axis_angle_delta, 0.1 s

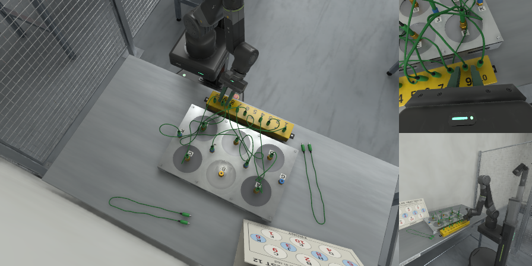R 313 239 61, 64 -10 -76, -17 -99 -1, 25. Base. Camera 909 418 1195, -34 -17 -93, -44 90 0

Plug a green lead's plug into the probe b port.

position: -1.4 0.3 2.6; rotation: 0.77 -0.23 0.59 4.0
base: 0.0 0.0 0.0
